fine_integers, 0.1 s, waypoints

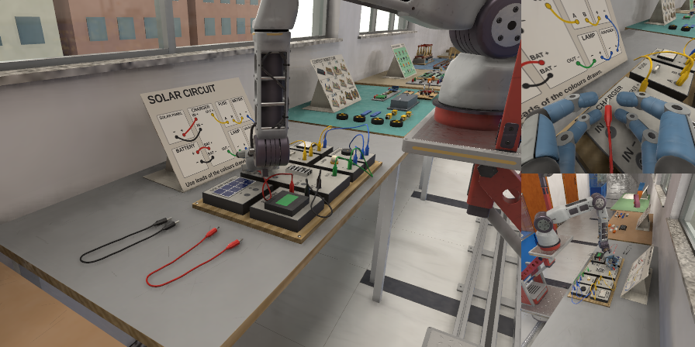R 703 84 69, 58 -68 -44, -76 -65 0, 22, tips 18 -20 131, 18 18 128, -18 17 147, -18 -18 147. Base. Camera 132 953 451, 50 -78 -37, -84 -54 -1
70288,8356,6947,21297,-9796,13276,2189,1842,-1961,13053,1842,1829,12809,-1842,1710,14696,-1842,-1794,14665,0,0,0

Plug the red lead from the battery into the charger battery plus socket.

70225,8440,6758,21299,-9807,13286,2153,1842,-2046,13025,1842,1738,12787,-1842,1764,14498,-1842,-1891,14662,0,70,0
